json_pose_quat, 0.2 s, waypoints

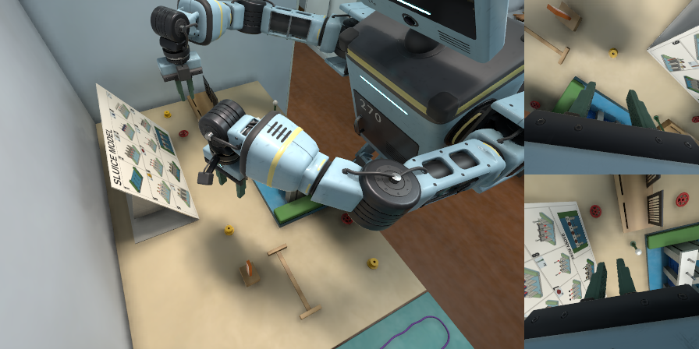R 579 -353 237, 1 0 -100, -100 1 -1, 18. L 577 -5 196, 0 0 -100, 41 -91 0, 51. Base. Camera 690 380 757, -28 -54 -79, -90 44 1
{"right": {"position": [0.579, -0.353, 0.237], "rotation": [0.005, -0.705, 0.710, -0.003], "gripper": 0.018}, "left": {"position": [0.577, -0.005, 0.196], "rotation": [0.002, 0.977, 0.212, -0.002], "gripper": 0.051}, "base": [0.000, 0.000, 0.000]}

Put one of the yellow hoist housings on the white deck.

{"left": {"position": [0.598, 0.008, 0.176], "rotation": [0.002, 0.990, 0.144, 0.001], "gripper": 0.054}}
